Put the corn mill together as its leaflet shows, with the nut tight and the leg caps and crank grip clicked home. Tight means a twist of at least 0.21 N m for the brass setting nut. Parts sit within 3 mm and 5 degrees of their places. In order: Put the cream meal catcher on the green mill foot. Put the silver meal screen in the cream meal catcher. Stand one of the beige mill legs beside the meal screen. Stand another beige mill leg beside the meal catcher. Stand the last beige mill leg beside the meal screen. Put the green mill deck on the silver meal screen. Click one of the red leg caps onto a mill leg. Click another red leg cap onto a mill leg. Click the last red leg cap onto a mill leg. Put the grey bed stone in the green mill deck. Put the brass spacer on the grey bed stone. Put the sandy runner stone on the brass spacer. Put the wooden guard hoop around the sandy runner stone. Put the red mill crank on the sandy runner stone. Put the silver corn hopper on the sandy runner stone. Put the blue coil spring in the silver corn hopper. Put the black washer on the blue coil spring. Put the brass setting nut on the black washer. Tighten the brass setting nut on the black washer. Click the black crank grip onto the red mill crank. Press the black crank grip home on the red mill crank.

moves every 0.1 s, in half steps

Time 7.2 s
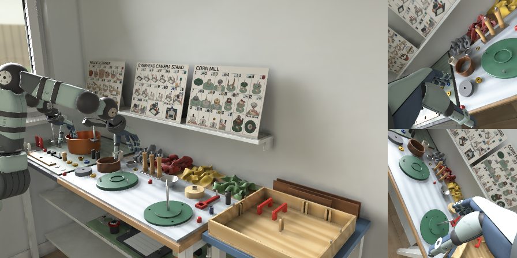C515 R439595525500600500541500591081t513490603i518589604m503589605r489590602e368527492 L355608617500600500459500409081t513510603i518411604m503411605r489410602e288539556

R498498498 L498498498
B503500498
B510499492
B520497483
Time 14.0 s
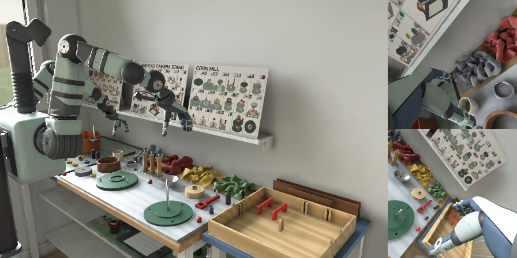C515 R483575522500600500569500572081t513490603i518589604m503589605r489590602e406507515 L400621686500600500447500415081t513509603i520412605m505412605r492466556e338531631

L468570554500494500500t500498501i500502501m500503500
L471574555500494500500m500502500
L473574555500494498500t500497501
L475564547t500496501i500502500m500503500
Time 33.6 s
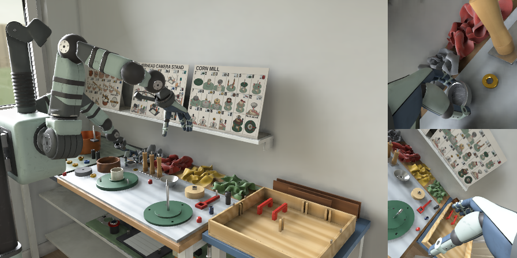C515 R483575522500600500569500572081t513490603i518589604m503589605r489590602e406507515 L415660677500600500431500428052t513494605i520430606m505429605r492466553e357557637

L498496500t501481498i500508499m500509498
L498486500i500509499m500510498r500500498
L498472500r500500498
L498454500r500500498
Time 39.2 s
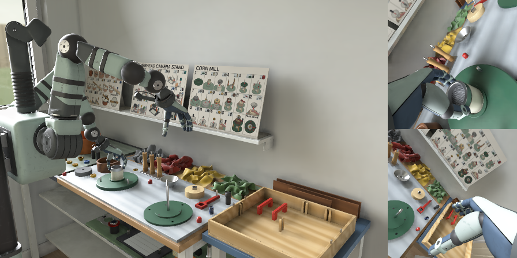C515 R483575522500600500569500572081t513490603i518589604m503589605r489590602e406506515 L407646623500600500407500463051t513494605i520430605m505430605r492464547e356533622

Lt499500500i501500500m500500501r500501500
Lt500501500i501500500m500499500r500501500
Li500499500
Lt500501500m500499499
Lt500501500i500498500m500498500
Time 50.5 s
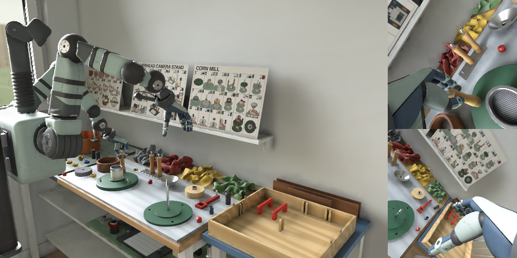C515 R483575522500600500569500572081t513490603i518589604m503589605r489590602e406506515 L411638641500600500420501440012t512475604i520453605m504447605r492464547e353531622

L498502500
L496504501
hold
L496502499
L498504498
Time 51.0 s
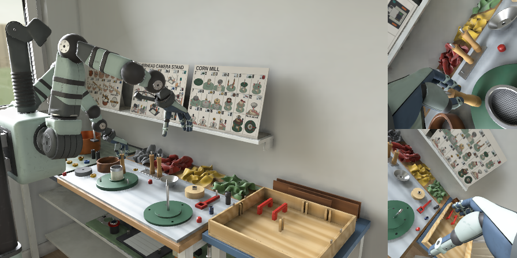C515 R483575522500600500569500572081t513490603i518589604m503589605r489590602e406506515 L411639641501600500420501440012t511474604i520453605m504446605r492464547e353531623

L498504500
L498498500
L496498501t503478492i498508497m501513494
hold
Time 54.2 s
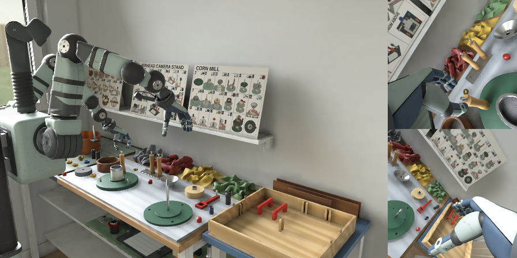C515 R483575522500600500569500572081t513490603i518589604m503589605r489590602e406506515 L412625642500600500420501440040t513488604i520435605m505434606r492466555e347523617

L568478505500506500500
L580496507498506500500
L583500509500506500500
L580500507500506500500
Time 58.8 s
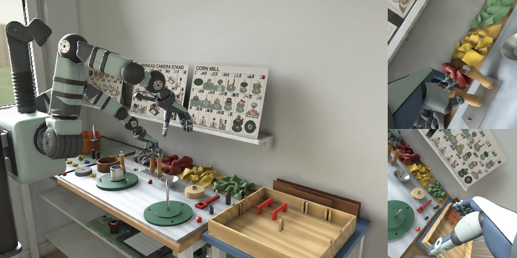C515 R483575522500600500569500572081t513490603i518589604m503589605r489590602e406506515 L447638645500600500415500448014t513474604i520449605m505446605r492466549e371546617

L496440501498500500500t502489497i498508498m500505498
L496430501i498507498m500506498
L487430492t502489497m500505498r500499499
L473438482500502500500
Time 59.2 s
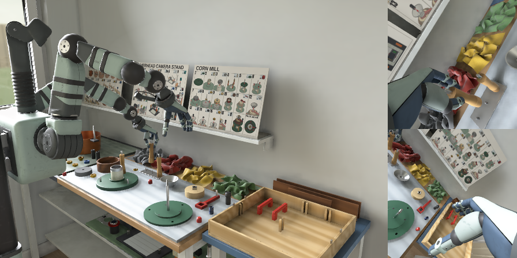C515 R483575522500600500569500572081t513490603i518589604m503589605r489590602e406506515 L446625645500600500415500448015t513476604i520449606m506447605r492465548e367538615

L456456469500504500500
L445472460500504500500t502487496i499508497r500499500
L440482457500506500500t502485496m499506498
L438484457500506500500t502484495i498509497m499507497
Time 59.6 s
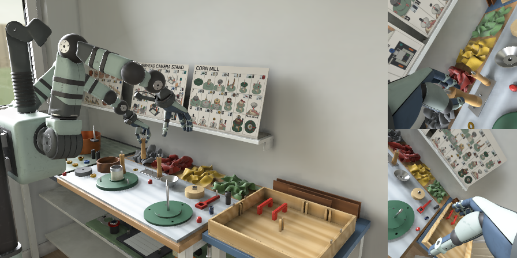C515 R483575522500600500569500572081t513490603i518589604m503589605r489590602e406506515 L437618638500600500413500451015t513475604i521449605m505447605r492464547e358528612

L436486458500506500500t502483495
L437486460498504500500i498509497
L437486460498504500500e453470496
L437486462500506500500t502484495
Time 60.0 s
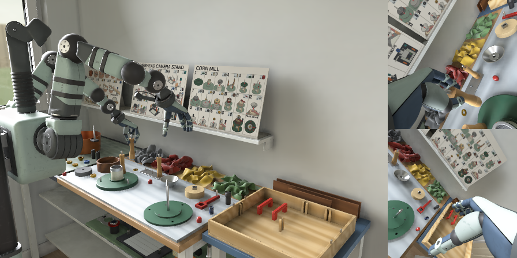C515 R483575522500600500569500572081t513490603i518589604m503589605r489590602e406506515 L424615629500600499411500454014t513475604i520449606m504447605r492464547e349520610

L431492465
L428496469t501486496
L427500474
L427500475i498509497m501506498
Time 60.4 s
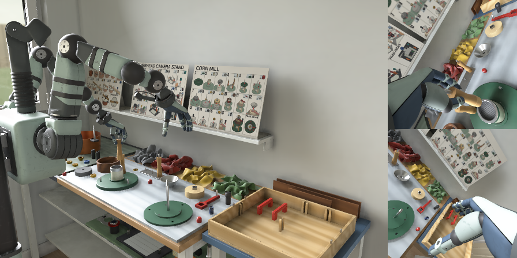C515 R483575522500600500569500572081t513490603i518589604m503589605r489590602e406506515 L410614623501600500411500455014t513475604i520449606m504447605r492464547e339515608

L427500475t501487496i498508497
L427502477m500505498
L427508477t501488496i498507497
L436512480m500505498e454508540
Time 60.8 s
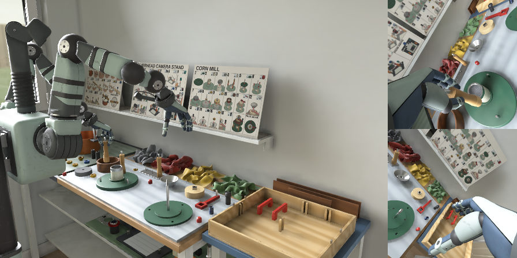C515 R483575522500600500569500572081t513490603i518589604m503589605r489590602e406506515 L395615618500600500411500455015t513475604i520449605m505447605r492464547e329511607

L462508488t502487496e464518551
Lt502482494i498510497m500508497
L496500501498500502500t503476491i498513496m500510496
L500498498t503475490i498514495m500511495
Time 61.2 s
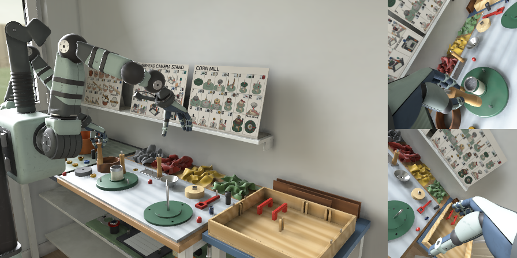C515 R483575522500600500569500572081t513490603i518589604m503589605r489590602e406506515 L391616617500600499411500455014t513475604i520449605m505447605r492464547e324514613

Lt503477491i497513495
Lt502480492i497511495m499509496
Lt502485495i497509496m499507497
L496502501500504500500t502487496i499508497m500505498
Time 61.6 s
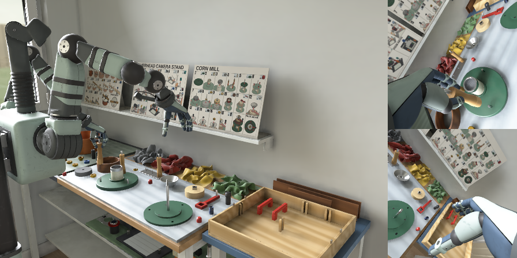C515 R483575522500600500569500572081t513490603i518589604m503589605r489590602e406506515 L391616616500600499411499455014t513475604i520449605m505447605r492464547e324514613

L496504501500510500500
L496506499502516500500t502484495i498509497m500507497e485518535
L495508497502520498500e479526548
L491510495500526498500i498510497m500508497e471536557
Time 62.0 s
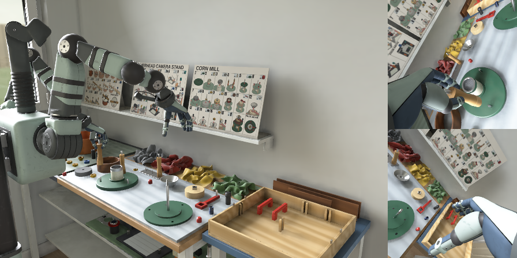C515 R483575522500600500569500572081t513490603i518589604m503589605r489590602e406506515 L391618616500600500406500465014t513475604i520449605m505446605r492464547e322517619

L489512496500530500500t502481493i498511496m500509496e466538552
L489514496500532500500t502480493i498512496e469536546
L491516495502532500500t502481494i498511496e476534538
L495524495502528498500t502482494m500508497e488536538
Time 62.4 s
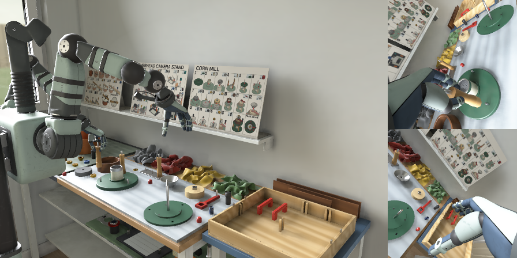C515 R483575522500600500569500572081t513490603i518589604m503589605r489590602e406506515 L389621616500600500401500486014t513475604i520450605m505447604r492464547e315524629

L495536497500522500500
L496540499500516500500t502484494i498509496m500507497
L498536498500512500500t502485495i498509497
L498528498500510500500t501486496i498508497m500506498
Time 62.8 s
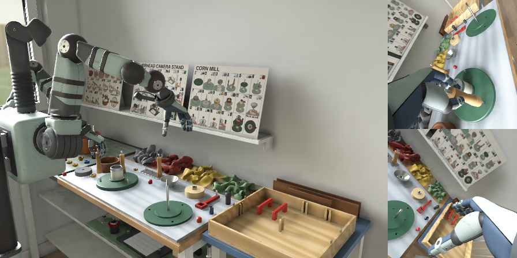C515 R483575522500600500569500572081t513490603i518589604m503589605r489590602e406506515 L388628615500600500400500499014t513475604i521450605m505447605r492464547e317531635

L498518498500506500500t502484495i498509497m500507498
L498508498t502483494i497510496m500508497
L498502498500502498500
Lt502484495i498509497m500507497
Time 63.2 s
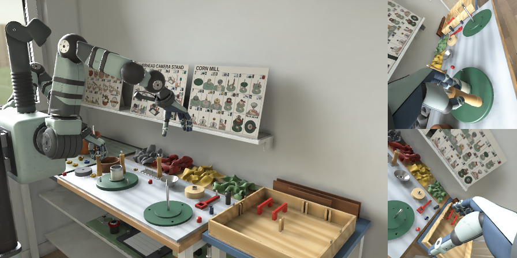C515 R483575522500600500569500572081t513490603i518589604m503589605r489590602e406506515 L388631615501600500400501502014t513475604i520449605m505447605r492464547e317533637

L498500500500500500500
Lt502482494i498510497m500508497
L500498498i498510496
Lt502483494
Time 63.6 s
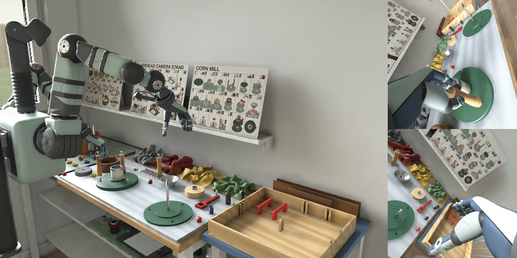C515 R483575522500600500569500572081t513490603i518589604m503589605r489590602e406506515 L388631616500600500400500502014t513475604i520449606m506446605r492464547e317534637

Lt502484495i498509497m499507497
Lt502485495
Lt502484495i498509497
Lm500507497
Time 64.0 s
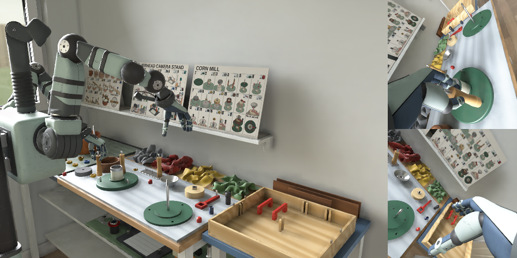C515 R483575522500600500569500572081t513490603i518589604m503589605r489590602e406506515 L388631615500600500400500502014t513475604i520449605m505447605r492464547e317533637

L500502498
L502504498
hold
L500502500
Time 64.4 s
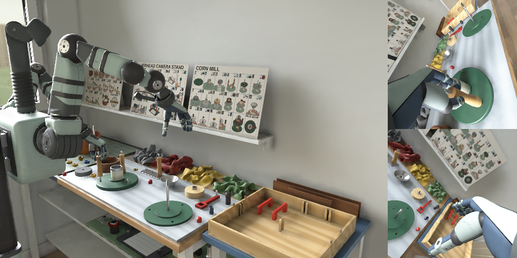C515 R483575522500600500569500572081t513490603i518589604m503589605r489590602e406506515 L389632615500600500400500502014t513475604i520449605m505447605r492464547e318534638

L498504498
L498504498
L498504498
L498504500
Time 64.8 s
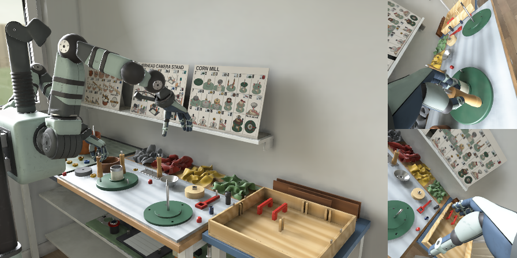C515 R483575522500600500569500572081t513490603i518589604m503589605r489590602e406506515 L389633615501600500400501502014t513475604i520449605m505447605r492464547e319534638

L498504500t501485495
L498504498
L498504498
L498506498
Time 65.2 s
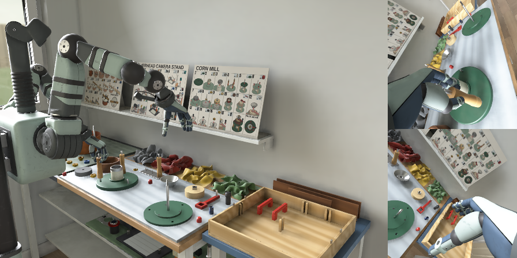C515 R483575522500600500569500572081t513490603i518589604m503589605r489590602e406506515 L389634615500600500400500502014t513475604i520449605m505447605r492464547e319535639

L498508498t501484494
L498510498
L498508498
L498506498t502481494i498511496m500509497
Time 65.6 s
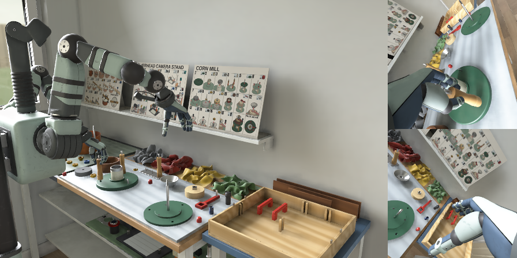C515 R483575522500600500569500572081t513490603i518589604m503589605r489590602e406506515 L389636615500600500400500502014t513475604i520449605m505446605r492464547e320537640

L498506498t502479493i498512495m500510496
L498506498t502478492
L498506498t502480493
L500504500t502482494i497510496m500508496
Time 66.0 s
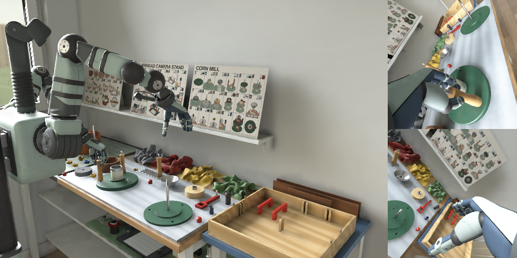C515 R483575522500600500569500572081t513490603i518589604m503589605r489590602e406506515 L389637615501600500400501502014t512475604i521450605m505446605r492464547e321538640

L500504500t502484495i497509497m500508497
L500504498t502485495m500507497
L498504498i498508497
L498502500
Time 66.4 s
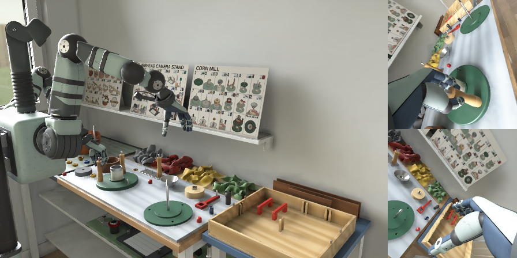C515 R483575522500600500569500572081t513490603i518589604m503589605r489590602e406506515 L389638615500600500400500502014t513475604i519450605m505446605r492464547e322539641

L498502500
L498502500
L498502500t502483494i499510496m500508497
L498502498t502482494i499511496
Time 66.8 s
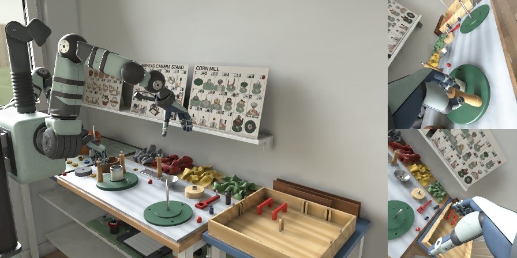C515 R483575522500600500569500572081t513490603i518589604m503589605r489590602e406506515 L389639616500600500400500502014t513475604i520450605m505446605r492464547e322539641

Lt502481493i498511496
Lm500509496
hold
hold
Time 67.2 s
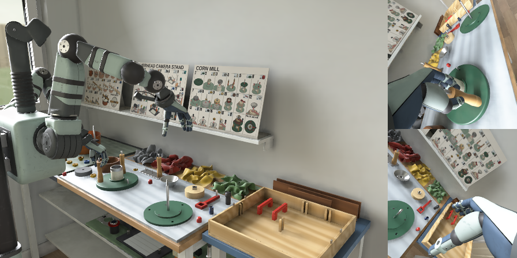C515 R483575522500600500569500572081t513490603i518589604m503589605r489590602e406506515 L389639615501600500400501502014t513475604i520450605m505447605r492464547e322539641

hold
Lt501486495i499508497m500507497
Lt500495499i500503499m500502499
Lt500501500i500499500m500499500
hold
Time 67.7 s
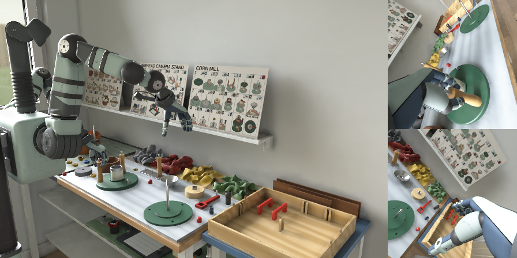C515 R483575522500600500569500572081t513490603i518589604m503589605r489590602e406506515 L389639615500600500400500502017t512477604i520449605m505445605r492464547e322539641

Li499499500m500499500
Lt500501500i500499500m500499500
Lt500502500i500497500m500497500
Lt500507500i500490500m500493500r500501502
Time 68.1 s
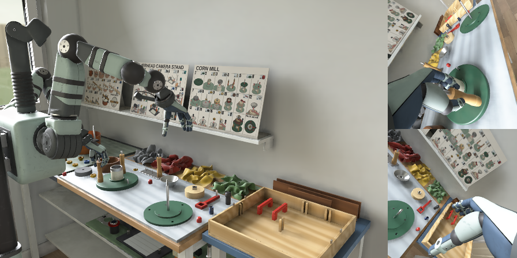C515 R483575522500600500569500572081t513490603i518589604m503589605r489590602e406506515 L389639615500600500400500502021t512478604i520447605m505443605r492464547e322539641

Lt500510500i500488500m500490500r500501504
Lt500508500i500489500r500501504
Li500494500m500496500r500501505
Lr500501504
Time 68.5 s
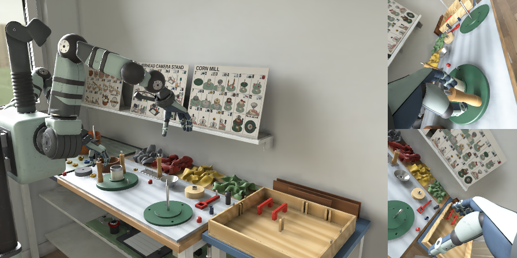C515 R483575522500600500569500572081t513490603i518589604m503589605r489590602e406506515 L389639615500600500400500502040t512487604i520435605m505434605r492465552e322539641

Lr500501504
hold
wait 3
Ri501500500r500493501
Rm501500500r500468497
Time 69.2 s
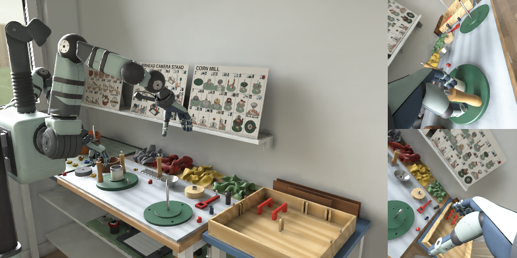C515 R483575522500600500569500572081t513490603i518589604m503589605r489589602e406506515 L389639615500600500400500502040t512487604i520434605m505434605r492466555e322539641

Ri502500500m502500500r501447476
Rr502454458
Rr502475461
Rr501494477
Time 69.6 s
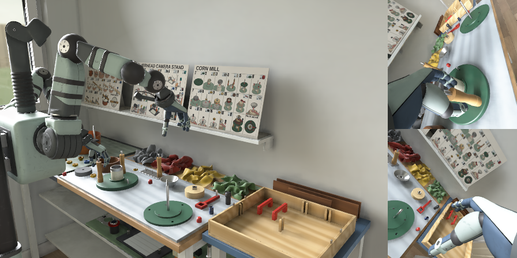C515 R483575522500600500569500572081t513490603i520589604m505589605r491534566e406506515 L389639615500600500400500502040t512487604i520434605m505434605r492466555e322539641

hold
Rr500500495
R497500505t500501500 L498492500
R494504515500498500500e508506527 L498482498500502500500
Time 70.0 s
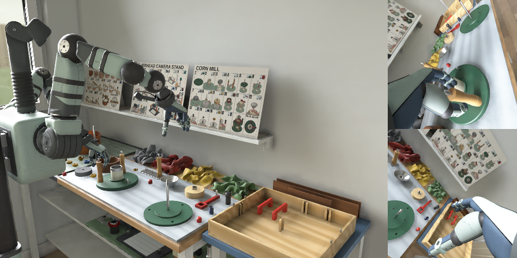C515 R483575523500600500569500572081t513490603i520589604m505589605r492533557e406506515 L389639615500600500400500502040t512487604i520434605m505434605r492466555e322539641

R491510530500496500500i500498501m500499500r500500499e512510549 L498466498500504500500
R487516545500494500500t500501501m500498500e512516563 L500454500500506500500
R483522559500492500500t500503501i500497501m500497500e507520566 L495442505500508500500
R477528573500490500500m500497500e498520559 L484434513500508500500
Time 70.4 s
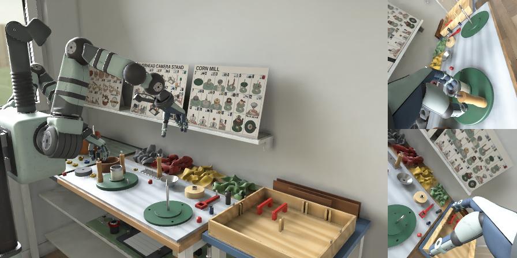C515 R481578531500600500566500575081t513491604i520587605m505588605r492533556e408509527 L389630616500600500400500506040t512487604i520434605m505434605r492466555e316533637

R475530581502490500500t500504501i500497500m500497500e491518554 L468442530500506500500
R473530583502490500500t500504501i500499500 L453466548
R473530583500490500500t500515503i500493502m500492501r500500498 L445486560
R473530585500488500500t500499500i500498500m500497500r500500499 L444494564
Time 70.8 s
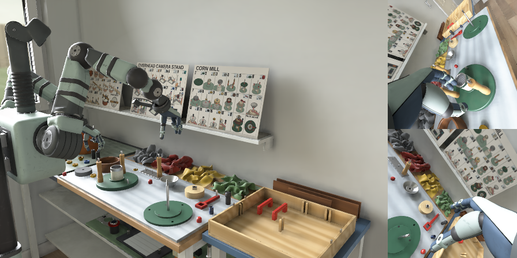C515 R476585549500600500561500579074t512497605i520584606m505584605r492533556e405513537 L381622625501600500400501509040t512487604i520434605m505434605r492466555e298534635

R476530587500488500500t500500499i500496500m500496500e482510525 L444496564
R479528584502490500500t500496498i500501498r500500501e486500502 L443496560
R484524576502490500500t500500499i500500498m500496500e492498499 L448498551
R486524563502492500500t500502499i500498498e500502502 L456500542e442564503
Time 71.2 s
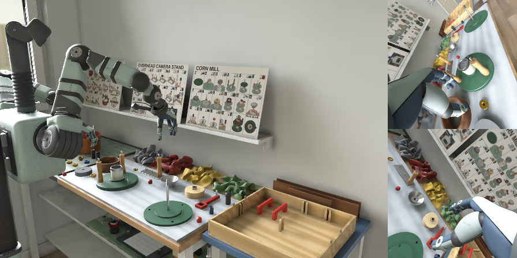C515 R472591567500600500554500584069t513498605i520580606m505580605r492533555e402514540 L369622638501600500400501509040t512487604i520434605m505434605r492466555e282542633

R489522555500492500500t500503500i500499499e504500501 L461502537e440606518
R487522559500492498500t500505500i500497500m500497500e508498497 L458510531e442642520
R485524569500492498500t500510501i500495501m500495500r500500499e513498494 L447524523500496502500e449664508
R480528574502490500500t500501500i500499500m500499500r500501500e521500492 L437536512500492502500e462674490
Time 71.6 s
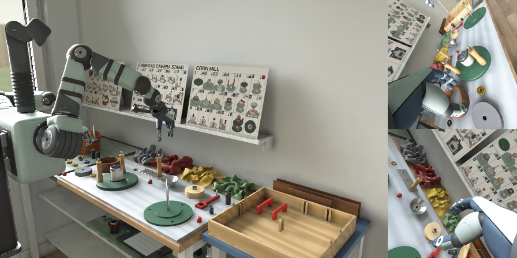C515 R469596580500600499549500587060t513503605i519576605m505575605r492533556e403514540 L360624645501600500400501509040t512487604i520434605m505434605r492466555e270570636

R478528579502490500500t500501500i500497500m500498500e526506500 L430540507500490502500e471660472
R478528579502490500500t500502500i500497500m500497500e526512512 L430540503502492502500e475626458
R478530579500490500500t500503500e529516518 L426546504502492502500e471588446
R478534579500490500500i500496500m500496500r500499500e532520521 L430544503502492502500e468556442
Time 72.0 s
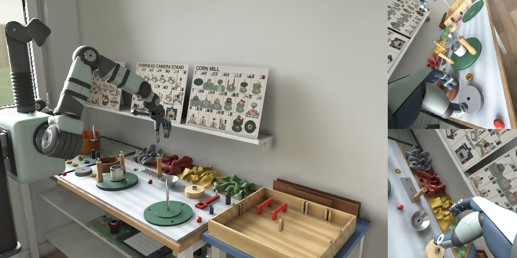C515 R465602597500600500543500590054t513506605i519573606m505572606r492534556e409516541 L346633646502600499400502503040t512487604i520434605m505434605r492466555e264598627

R481534580t500503500e531526527 L438538504500492502500e471532448
R483536580502496500500i500497500m500497500e528532534 L450530504500494502500e477516459
R483538582t500503500i500498500e528536536 L464522504500496502500e483508470
R481538580t500503500i500497500m500497500e525540539 L478514502502496502500e489502482
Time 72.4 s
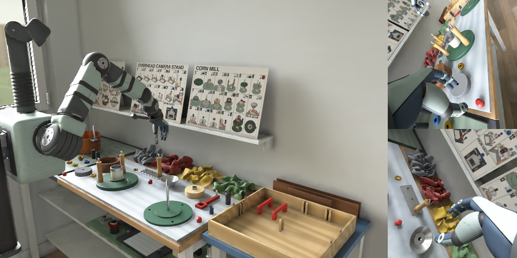C515 R461610615500600500539500592048t513509605i519569606m505569606r492533556e415522547 L335640648501600499400501498040t512487604i520434605m505434605r492466555e259604618

R483536580e521542541 L490506500
R482538578t500508499i500496499m500495499r500500499e523548543
R485544571t500499500i501500500m500499500r500501500e523554543
R489552557t500501500i501499500m500499500e527558538
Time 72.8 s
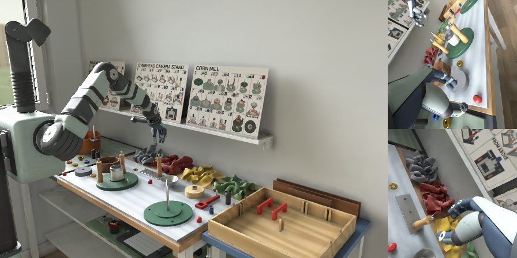C515 R457618632500600500540500592039t513514605i520566605m505565605r492534555e420532556 L334641648501600500400501497040t512487604i520434605m505434605r492466555e258604616

R495558531t500499500e521550529
R499554508i500499500e516538522
R500544498e509530517
R499530496r500499500e506522511
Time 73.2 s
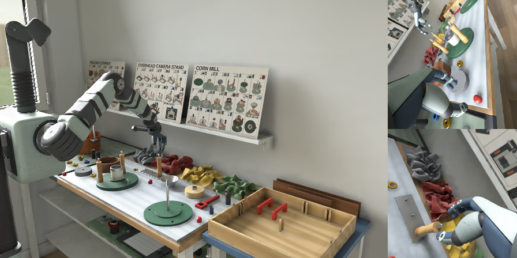C515 R457630636500600500540500592040t513513605i520566605m505566605r492534556e423540560 L334641648500600500400500497040t512487604i520434605m505434605r492466555e258604616

R499514496e503512508
Re503506504
hold
hold
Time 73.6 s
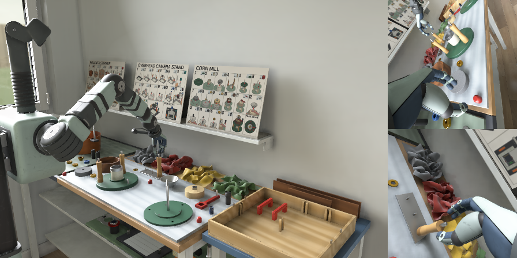C515 R457632636500600500539500592040t513513605i520566605m505566605r492533556e424541561 L334641648501600500400501497040t512487604i520434605m505434605r492466555e258604616

hold
hold
R501498496 L503498495
R501496494
hold
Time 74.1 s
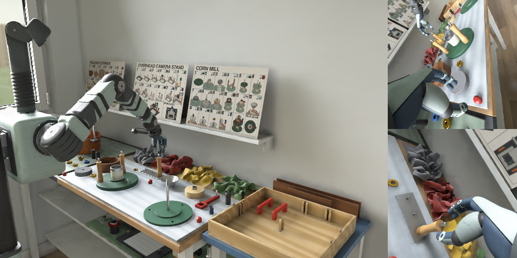C515 R457632636500600500539500592040t513513605i520566605m505566605r492533556e424541561 L334641648500600500400500497040t512487604i520434605m505434605r492466555e258604616

R499498496 L499498496
hold
Rt500501500i500499500
R500504498
R500510498m500499500
